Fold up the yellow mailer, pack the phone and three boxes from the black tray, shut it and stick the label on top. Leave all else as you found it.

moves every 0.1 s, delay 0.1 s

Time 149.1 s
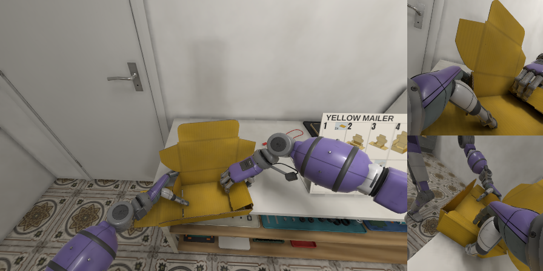C542 R530629323496600503401496485053t515513624i521581625m504581625r488581621e598563272 L483635326584552517501529404096t530512623i521398625m504399625r488398622e418603227

Lt483511495
Lt483510495
Lt484510496
Lt483509496
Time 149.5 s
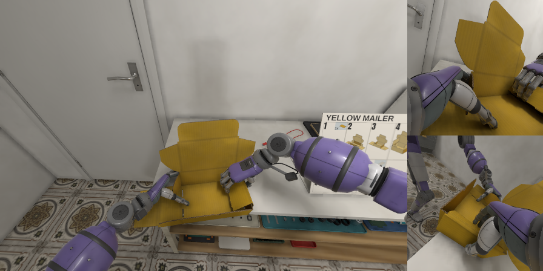C542 R530629323496600503401496485053t515513624i521581625m504581625r488581621e598563272 L483635326584552517501530405096t531511623i521398625m504399625r488398622e418603227

Ri499499500 Lt484509496
Lt485508496
hold
Lt484507497
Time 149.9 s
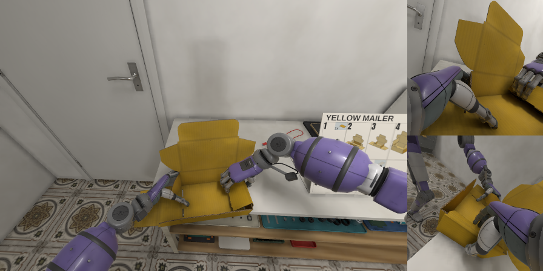C542 R530629323496600503401496485053t515513624i521581625m504581625r488581621e598563272 L483635326583552518501530405096t531512622i521398625m504399625r488398622e419603227

Lt484506497
Ri500499500 Lt485505498
Rt500503500m500497500r500497500 Lt484504498
R500502501500499500500t500505500i501500500m500495500r500495500 L500506501t483504498
R499503501500498500500t500505500r500495500 L500506502t483503498
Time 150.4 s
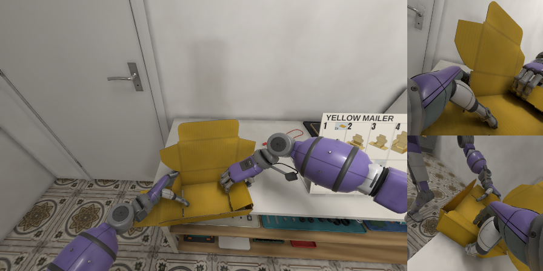C542 R530629323496600503401496484050t515514624i521581625m504579625r488578622e598563272 L483635326583552518502530405096t532511622i521398625m504399625r488398622e419603227

R500504501t500501500m500501500r500496500 L500505503t482502499
R502503501t501517497i499490499m500497499 L499505504t480501499
R504503501t503533491i499481497m500492498 Lt479501499
R505504501t504543484i499475494m500486496 Lt478501499
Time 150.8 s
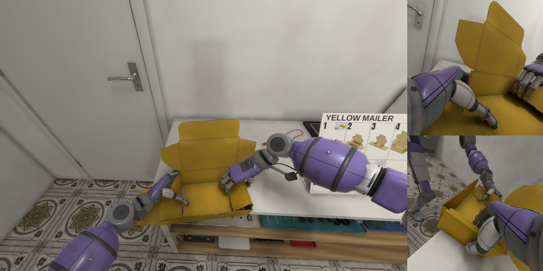C542 R531630323496600503401497483040t515522623i521577625m504576625r488575622e598564272 L483635327584552518502530405096t531511621i521398625m504399625r488398622e419604228

R503503501t503537486
R503504501t504537486i500473493m501483496r500496500 Lt477501499
R504504502m501482496r500495500 Lt478501499
R505505502m501482495 Lt476501499
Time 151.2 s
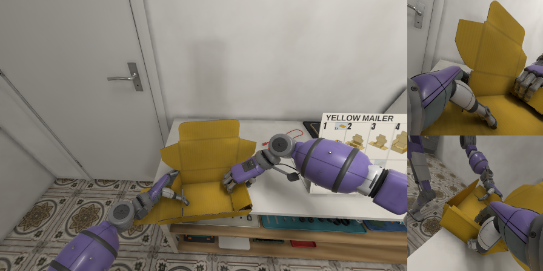C542 R532630323495600503402496483035t516526623i522576625m504577625r488573622e598564272 L483635327584552517501530405096t531511622i521398625m504399625r488398622e419604228

R506506501t503535485i499472492m500481494r500493498 Lt477501499
R507507501 Lt475501499
Lt476501499
Lt474500499
